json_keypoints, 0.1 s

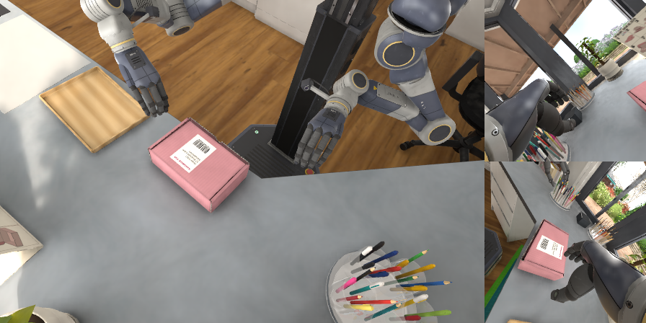R 511 -199 947, 1 7 -100, 15 99 8, 80, tips 15 -1 124, 21 94 125, 4 94 125, -13 95 122, -28 95 107. L 392 204 971, 69 19 -70, -71 -2 -71, 40, tips 15 -19 124, 21 -74 125, 4 -74 125, -12 -75 122, -27 -77 110. Base. Camera 808 282 1554, -45 -26 -86, -65 75 11
{"right": {"points": [509.8, -207.9, 1067.0, 503.5, -248.0, 943.6, 518.5, -149.9, 951.1], "thumb": [15.1, -0.5, 124.3], "index": [21.1, 94.0, 125.1], "middle": [3.6, 93.9, 125.1], "ring": [-12.7, 95.0, 121.9], "little": [-27.7, 95.2, 107.0]}, "left": {"points": [308.8, 180.9, 1054.3, 370.5, 203.2, 949.5, 413.1, 204.3, 992.1], "thumb": [14.6, -18.9, 124.4], "index": [20.9, -74.2, 125.3], "middle": [4.1, -74.0, 125.4], "ring": [-12.4, -75.2, 121.7], "little": [-27.0, -76.7, 109.6]}, "base": [0.0, 0.0, 0.000]}

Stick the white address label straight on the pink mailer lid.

{"right": {"points": [517.7, -234.0, 1077.3, 509.9, -272.7, 953.5, 528.3, -175.3, 961.9], "thumb": [15.5, -0.3, 124.2], "index": [21.0, 94.2, 125.1], "middle": [3.6, 94.1, 125.1], "ring": [-12.7, 95.2, 121.9], "little": [-27.8, 95.3, 106.8]}, "left": {"points": [308.7, 181.0, 1054.3, 370.5, 203.3, 949.5, 413.0, 204.4, 992.0], "thumb": [14.7, -19.1, 124.3], "ring": [-12.4, -74.3, 121.9], "little": [-27.1, -76.8, 109.6]}, "base": [-0.1, 0.1, 0.000]}
